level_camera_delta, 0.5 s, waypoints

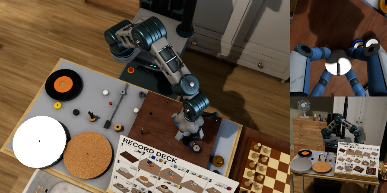R 188 1191 443, 0 100 0, -63 0 -78, 50, tips 0 -36 157, 36 0 157, 0 33 157, -34 0 157. Base. Camera 2053, 1 89 45, 100 -1 0

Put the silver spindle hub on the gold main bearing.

R500512500500500500485t500511496i485501495m499484494r512501496 B500500500
